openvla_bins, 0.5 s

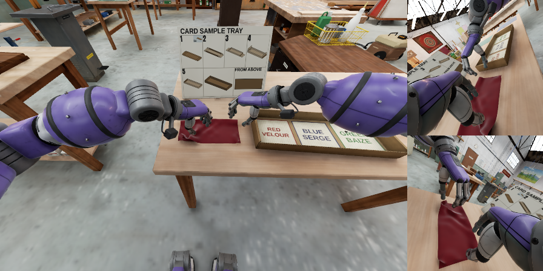R 129 -61 507, -19 55 81, -77 -60 23, 40, tips 15 19 124, 21 74 125, 4 74 125, -12 74 122. L -13 -29 476, 11 49 87, -78 58 -23, 40, tips 15 -19 125, 21 -74 126, 4 -74 125, -12 -74 122. Base. Camera 1274, 0 -62 -78

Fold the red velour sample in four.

128 116 146 120 98 69 107 128 128 128 128 128 128 128 128 128 128 128 128 180 133 139 124 149 196 107 128 128 128 128 128 128 128 128 128 128 128 128 128 128 128
